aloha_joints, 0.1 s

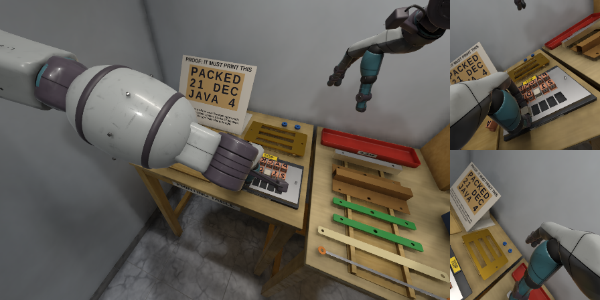R joints 88 64 -28 119 -115 94 -142, 685 -369 254, 0 0 -100, 100 0 0, 119, tips 21 -14 152, 30 130 154, 6 130 154. L joints 135 24 -115 133 40 -70 102, 559 -95 44, 7 -5 -100, -92 37 -8, 7, tips 21 -39 152, 23 -79 155, 9 -56 79. Torso joints 340. Base. Head -3 46. Camera 243 -4 491, 70 -3 -72, -5 -100 0
[2.361, 0.425, -2.001, 2.319, 0.698, -1.222, 1.781, 0.06, 0.021, -0.039, 0.152, 0.023, -0.079, 0.155, 0.009, -0.056, 0.079, 1.528, 1.125, -0.487, 2.076, -2.013, 1.649, -2.480, 1.00, 0.021, -0.014, 0.152, 0.030, 0.130, 0.154, 0.006, 0.130, 0.154, 0.340, 0.000, 0.000, 0.000, -0.050, 0.800]

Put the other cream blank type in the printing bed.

[2.360, 0.425, -2.002, 2.319, 0.696, -1.222, 1.782, 0.10, 0.021, -0.036, 0.153, 0.023, -0.080, 0.155, 0.009, -0.056, 0.080, 1.529, 1.125, -0.487, 2.076, -2.013, 1.649, -2.480, 1.00, 0.021, -0.013, 0.152, 0.030, 0.130, 0.154, 0.006, 0.130, 0.155, 0.340, 0.000, 0.000, 0.000, -0.050, 0.800]
